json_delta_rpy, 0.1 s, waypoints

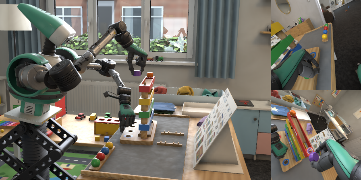R 522 -95 356, 0 0 -100, 82 57 0, 13, tips 14 26 124, 15 64 125, 7 45 63, -10 43 56, -22 42 51. L 432 16 38, -9 -20 -98, -45 88 -13, 0, tips 15 -36 125, 16 -54 125, 6 -44 74, -10 -41 66, -21 -39 60. Base. Camera 730 -1541 549, -14 97 -19, 99 15 1

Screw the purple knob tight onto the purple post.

{"right": {"position": {"x": 2.8, "y": 0.1, "z": -1.3}, "rotation": {"roll": 0.0, "pitch": 0.1, "yaw": 0.0}, "grip": 0.01, "thumb": {"thumb_x": 0.4, "thumb_y": 7.9, "thumb_z": -1.4}, "index": {"index_x": 0.9, "index_y": -7.6, "index_z": -2.1}, "middle": {"middle_x": 0.0, "middle_y": 0.0, "middle_z": -0.1}, "ring": {"ring_x": 0.0, "ring_y": 0.1, "ring_z": 0.0}, "little": {"little_x": 0.1, "little_y": 0.0, "little_z": 0.0}}, "left": {"position": {"x": 9.6, "y": 8.4, "z": -3.7}, "rotation": {"roll": 0.4, "pitch": -0.3, "yaw": 0.9}, "grip": 0.03, "thumb": {"thumb_x": 0.1, "thumb_y": -0.1, "thumb_z": 0.0}, "index": {"index_x": -4.0, "index_y": -13.0, "index_z": 2.0}, "middle": {"middle_x": -0.3, "middle_y": 0.0, "middle_z": -0.7}, "ring": {"ring_x": 0.0, "ring_y": 0.0, "ring_z": 0.1}, "little": {"little_x": 0.1, "little_y": 0.0, "little_z": 0.0}}, "base": {"forward": 0.4, "left": 0.0, "turn_left": 0.0}}
